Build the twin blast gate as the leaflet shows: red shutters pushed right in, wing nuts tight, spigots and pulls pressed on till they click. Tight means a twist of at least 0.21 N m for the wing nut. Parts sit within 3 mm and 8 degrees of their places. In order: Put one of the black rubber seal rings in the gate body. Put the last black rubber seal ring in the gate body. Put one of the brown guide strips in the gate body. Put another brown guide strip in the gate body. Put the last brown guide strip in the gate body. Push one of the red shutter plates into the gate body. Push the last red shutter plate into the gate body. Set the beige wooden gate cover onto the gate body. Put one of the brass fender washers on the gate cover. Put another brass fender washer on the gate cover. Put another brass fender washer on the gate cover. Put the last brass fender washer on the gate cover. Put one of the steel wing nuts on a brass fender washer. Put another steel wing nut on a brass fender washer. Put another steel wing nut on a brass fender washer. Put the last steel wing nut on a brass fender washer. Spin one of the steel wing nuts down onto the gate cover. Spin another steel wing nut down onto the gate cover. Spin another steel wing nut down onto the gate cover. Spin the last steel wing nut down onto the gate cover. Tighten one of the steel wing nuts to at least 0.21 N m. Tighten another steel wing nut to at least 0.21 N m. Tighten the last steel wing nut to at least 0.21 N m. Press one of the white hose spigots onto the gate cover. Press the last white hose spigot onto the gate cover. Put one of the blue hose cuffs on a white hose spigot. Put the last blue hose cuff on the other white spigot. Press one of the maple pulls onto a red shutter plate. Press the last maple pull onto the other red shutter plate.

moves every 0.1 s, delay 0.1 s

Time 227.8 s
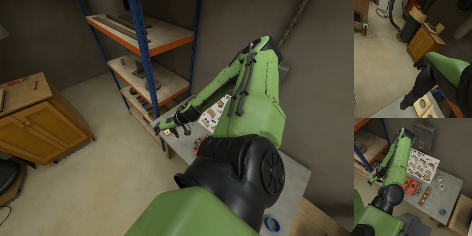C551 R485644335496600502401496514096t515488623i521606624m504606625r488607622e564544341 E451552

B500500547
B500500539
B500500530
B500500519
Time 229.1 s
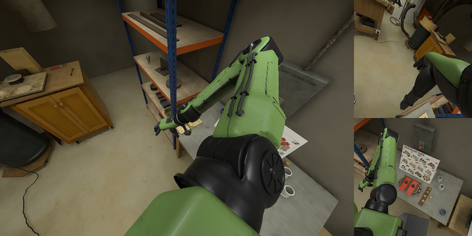C551 R485645335496600502401496515096t515490623i521604625m504605625r488605622e562545342 E451552

R510508512501511501500t500513500i500488500m500488500r500489500
R513511513501514501500t499514500i500488500m500488500r500489500
R515512513501516501500t499508500i500489500m500488500r500489500
R515511513501516501500t500507500i500489500m500488500r500489500
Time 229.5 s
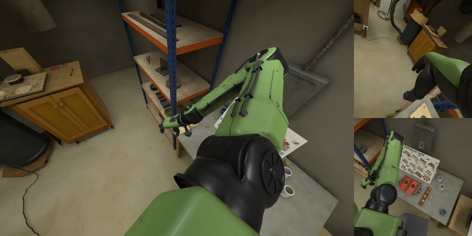C551 R489648340495600503405494531064t515509624i521588625m504589625r488590622e569552338 E451552

R514510513501516501500t500504500i500495500m500495500r500495500
R514510513501516501500t500499500i501500500m500499500r500495500
R515511512501516501500t500504500i500498500m500499500r500496500
R515510512501516501500t500501500i500498500m500498500
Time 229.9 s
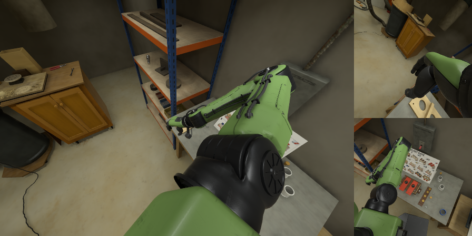C551 R496653346494600506416492553048t515516624i521579625m504579625r488581622e577561331 E451552

R515510513501516501500t500505500i500496500
R515510514501516501500t500499500i500499500
R515510513501516501500t500499500
R515510512501516501500
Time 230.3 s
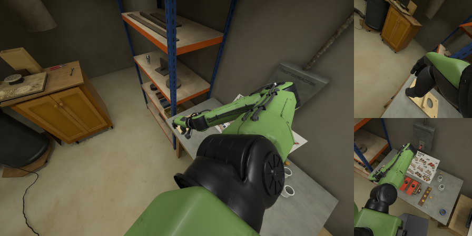C551 R502657352494600508431490571044t515518624i521576626m504577625r488577622e583570324 E451552

R514510512501516501500
R513509513501516501500
R513510513501516501500
R512510513501516501500
